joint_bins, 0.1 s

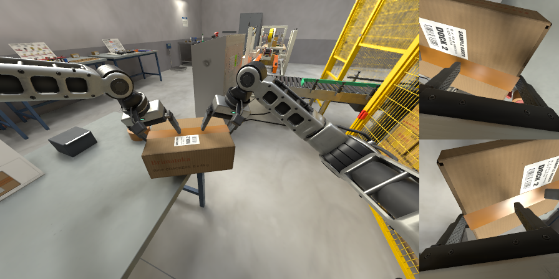R joints 67 29 -48 93 67 -94 48, 536 -98 181, 29 33 -90, -9 95 31, 97. L joints 114 32 -117 92 105 -54 53, 538 97 176, 29 -27 -92, 8 96 -26, 110. Torso joints 332. Base. Head -8 38. Camera 126 -12 458, 78 -11 -62, -14 -99 0

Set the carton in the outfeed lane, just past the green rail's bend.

128 128 128 128 128 128 128 219 128 128 128 128 128 128 128 255 128 127 128 126 128 128
